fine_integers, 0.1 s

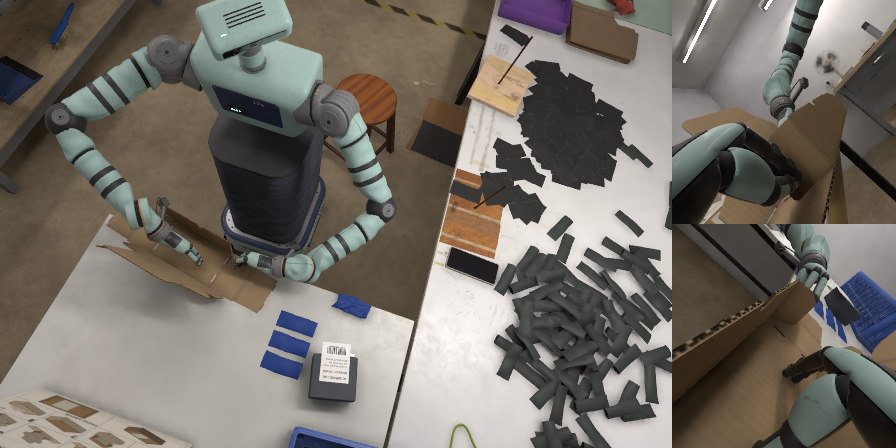R 493 -70 762, 0 3 -100, 24 97 3, 81, tips 13 -11 103, 17 85 105, 3 88 104. L 475 95 781, 13 -67 -73, -14 72 -68, 0, tips 12 -38 103, 19 -42 105, 4 -41 104. Base. Camera 819 379 1992, -42 -4 -91, -30 95 10
49296,-6965,76181,3855,31163,416,8060,1298,-1140,10281,1737,8531,10550,328,8833,10358,47468,9467,78078,-2764,28406,-11228,0,1223,-3811,10304,1901,-4185,10497,383,-4073,10399,0,0,0

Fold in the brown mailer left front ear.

49247,-7098,75138,3858,31276,196,7026,1304,-667,10443,1739,8595,10556,330,8638,10546,47775,9119,78096,-2782,28426,-11222,0,1455,-5090,9738,1683,-3220,10063,338,-3840,10308,-7,-7,0
